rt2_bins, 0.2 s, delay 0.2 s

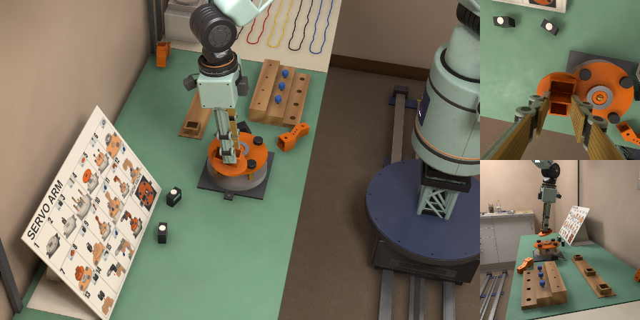R 655 585 167, -16 6 -99, 3 -100 -7, 37. Base. Camera 426 1780 1339, 12 -70 -71, -98 -20 4

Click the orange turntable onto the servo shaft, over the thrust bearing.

0 127 122 127 124 130 157 218 128 128 128
